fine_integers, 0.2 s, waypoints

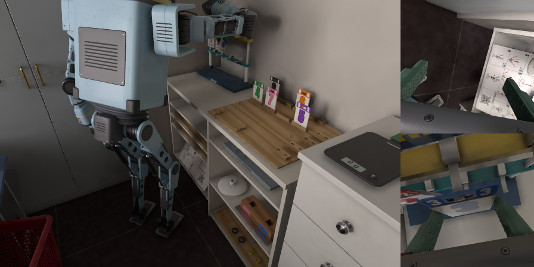R 580 -209 1041, 35 -21 -91, -50 -87 1, 74. L 132 298 441, 55 -22 -80, 66 -48 58, 110. Base. Camera -882 -819 1435, 74 39 -55, 45 -89 -3
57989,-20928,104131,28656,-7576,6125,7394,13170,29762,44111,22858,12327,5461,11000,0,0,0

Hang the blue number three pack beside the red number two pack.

59069,-21724,103531,28584,-7618,6169,6443,13180,29699,44114,22858,12327,5461,11000,3,-14,1
